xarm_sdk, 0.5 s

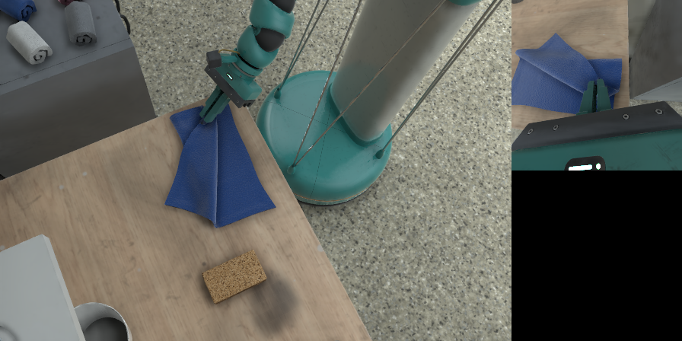R 519 110 39, 68 17 -71, 24 -97 0, 4. Camera 675 536 938, -20 -28 -94, -89 44 6
arm.set_servo_cartesian([519.2, 110.0, 39.4, 180.0, -44.7, 13.8])
arm.set_gripper_position(33)

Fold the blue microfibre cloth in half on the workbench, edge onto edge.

arm.set_servo_cartesian([509.1, 109.2, 26.7, 179.7, -44.7, 14.0])
arm.set_gripper_position(272)
